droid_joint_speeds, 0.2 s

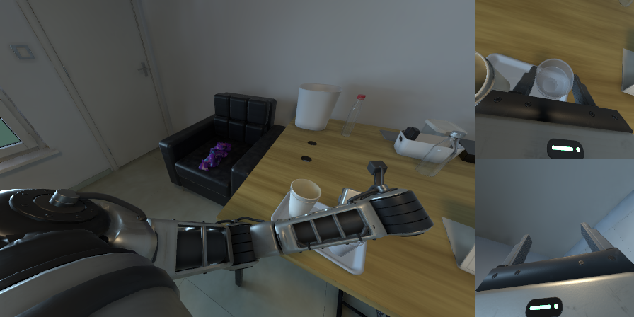R joints 81 114 -5 113 -3 -22 -93, 83 -425 835, 23 -2 97, -50 -86 10, 97. L joints 40 -9 -46 90 -14 -96 -130, 540 -30 113, 72 8 -69, 12 -99 0, 66. Torso joints 331. Base. Head 38 35. Camera 109 54 472, 65 50 -57, 62 -79 0

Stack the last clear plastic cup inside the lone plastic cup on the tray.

[0.00, 0.00, 0.00, 0.00, 0.00, 0.00, 0.00, 0.12, -0.01, 0.01, 0.00, 0.00, 0.00, 0.01, 0.01, 0.41, 0.000, 0.000, 0.000, 0.00, 0.00, 0.00]
